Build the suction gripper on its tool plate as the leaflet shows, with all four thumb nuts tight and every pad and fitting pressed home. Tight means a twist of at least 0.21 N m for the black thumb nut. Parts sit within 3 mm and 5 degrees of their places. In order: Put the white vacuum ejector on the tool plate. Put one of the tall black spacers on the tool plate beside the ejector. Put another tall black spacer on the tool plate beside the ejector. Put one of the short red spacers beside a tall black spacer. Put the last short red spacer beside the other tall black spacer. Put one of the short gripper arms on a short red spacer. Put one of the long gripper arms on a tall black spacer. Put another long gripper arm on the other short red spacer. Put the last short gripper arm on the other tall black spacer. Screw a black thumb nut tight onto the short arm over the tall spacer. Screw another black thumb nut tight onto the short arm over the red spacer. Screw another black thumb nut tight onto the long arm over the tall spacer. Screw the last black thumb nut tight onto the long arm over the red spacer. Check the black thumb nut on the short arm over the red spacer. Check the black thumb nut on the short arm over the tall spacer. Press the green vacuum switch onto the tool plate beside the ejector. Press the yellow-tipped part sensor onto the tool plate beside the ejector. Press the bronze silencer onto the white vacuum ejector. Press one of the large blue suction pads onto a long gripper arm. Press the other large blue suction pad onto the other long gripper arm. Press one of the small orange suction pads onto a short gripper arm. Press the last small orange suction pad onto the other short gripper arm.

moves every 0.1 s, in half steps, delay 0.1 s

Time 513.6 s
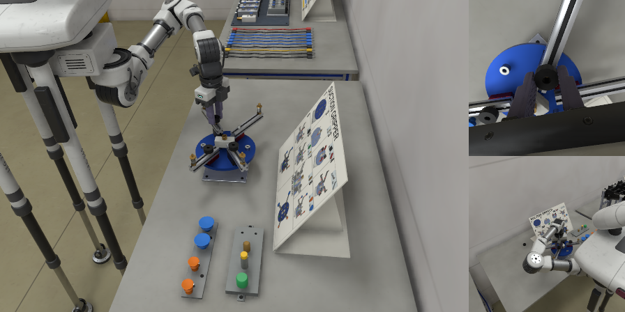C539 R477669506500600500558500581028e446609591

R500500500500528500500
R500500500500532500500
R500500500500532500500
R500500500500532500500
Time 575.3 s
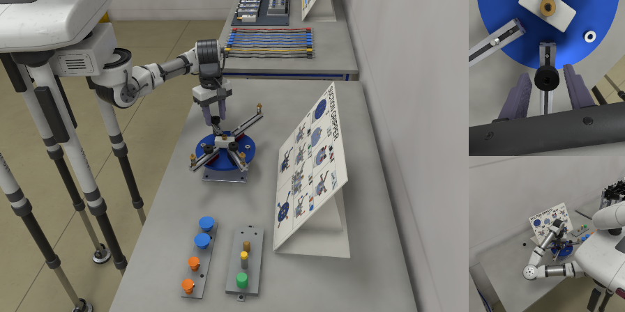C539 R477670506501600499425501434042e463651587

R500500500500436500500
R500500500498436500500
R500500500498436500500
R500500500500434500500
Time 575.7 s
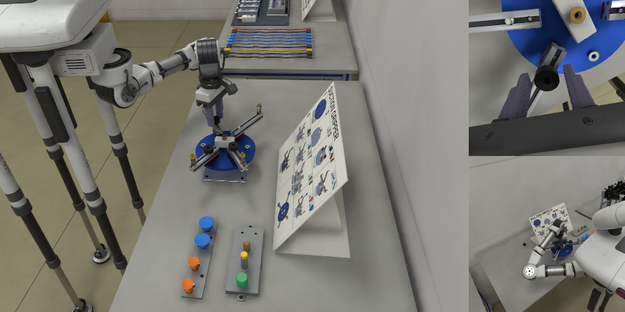C539 R477670506502600499462500407042e461647589

R500500500500434500500
R500500500498436500500
R498500500498436500500
R500500500500436502500
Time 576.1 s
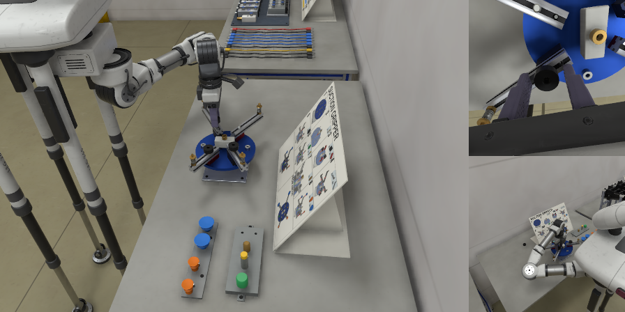C539 R477670506502600500502500400042e460643590

R500500500500436502500
R500500500498436500500
R500500500498436500500
R500498500500436500500
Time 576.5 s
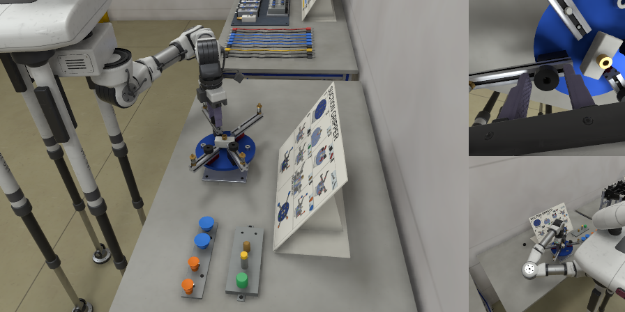C539 R477670506501600500552499414042e457636591

R500498500500434500500
R500500500500434500500
R500500500500436500500
R500500500500436500500
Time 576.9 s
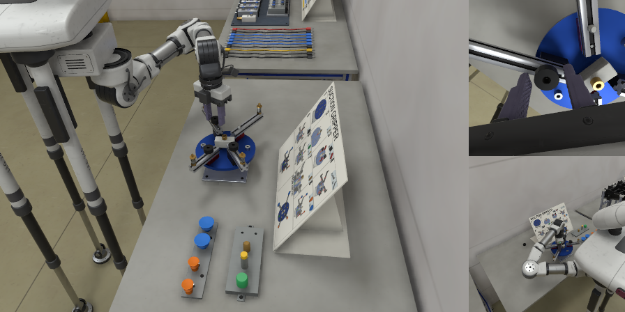C539 R477670506501600500582500442042e456631592

R500500500498436500500
R500500502498436500500
R500500500498436500500
R498500500500436500500
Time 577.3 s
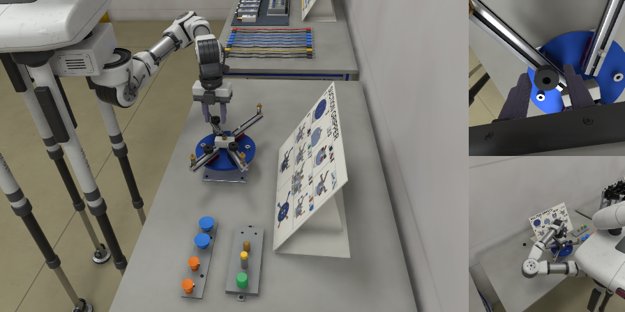C539 R477670507500600500599500485042e453625593

R498500500500436500500
R500500500500434500500
R502500500500434500500
R501500498498436500500
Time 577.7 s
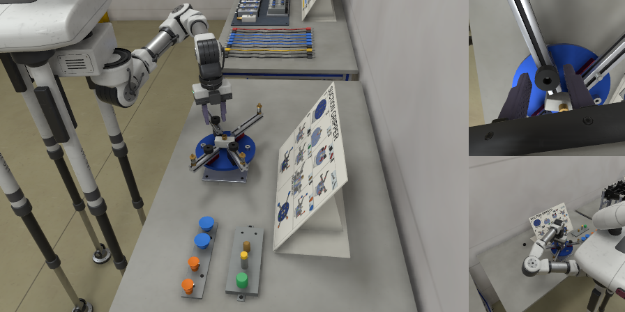C539 R477670506500600500595500531042e450619593

R500500500498450500500
R500500500500474500500
hold
hold
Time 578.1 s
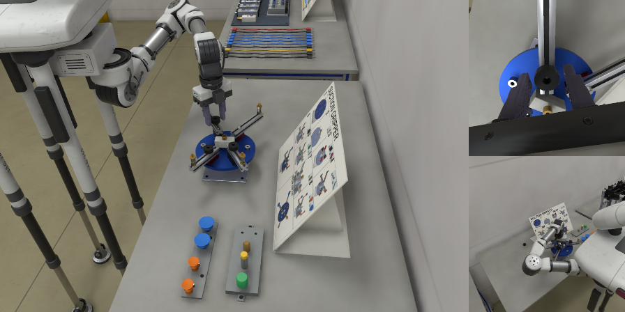C539 R477670506500600500582500557042e448614592

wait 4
R500500502500500500493
hold
R500500500
R500500498500500500493
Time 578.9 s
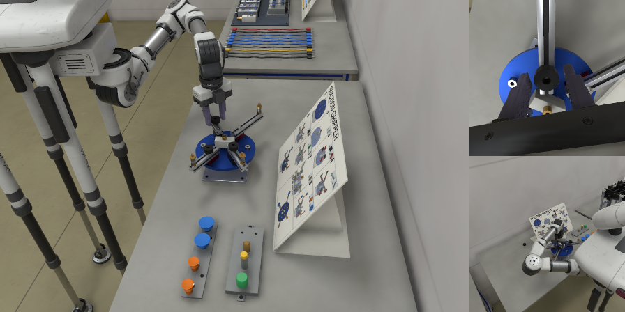C539 R477670507500600500582500557035e448614592

hold
R500500500500500500493
hold
hold
